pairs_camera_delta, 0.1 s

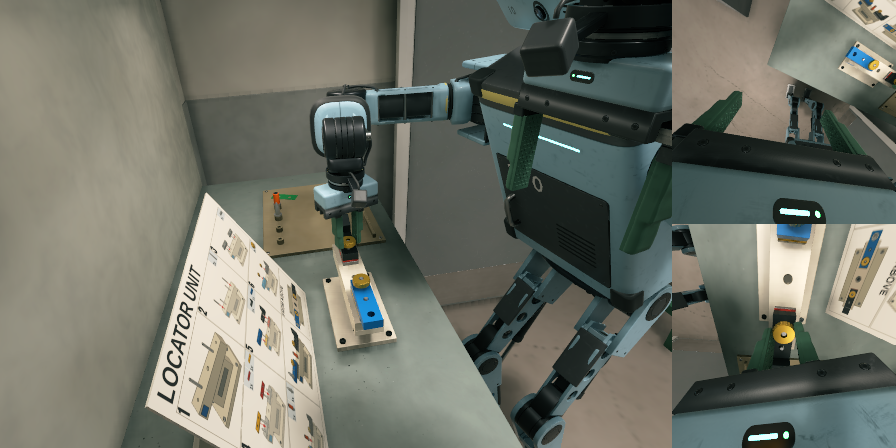R 24 30 774, 5 85 52, -88 28 -37, 28. L 203 -19 338, 6 86 51, -36 -46 81, 110. Base. Camera 1407, -5 -86 -51

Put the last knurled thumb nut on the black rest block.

R: position x=+0 y=+1 z=+0 rotation rx=+1.3 ry=+24.1 rz=+14.9 grip=-28 | L: position x=+0 y=+0 z=+0 | base forward=+0 left=+0 turn_left=+0.0
